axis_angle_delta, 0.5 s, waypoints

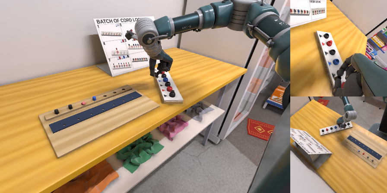R 535 -251 75, 0 0 -100, 5 -100 0, 2, tips 18 34 106, 18 56 108, 6 45 62, -10 43 55, -22 42 51. Base. Camera 138 249 367, 57 -62 -53, -71 -70 4

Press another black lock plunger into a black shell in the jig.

position: -2.3 -4.1 -0.1; rotation: 0.00 0.00 -1.00 19.5; gripper: 0.0; thumb: 0.1 0.5 -0.3; index: 0.1 -0.5 -0.3; middle: 0.0 0.0 0.0; ring: 0.0 0.0 0.0; little: 0.0 0.0 0.0
base: 0.0 0.0 0.0
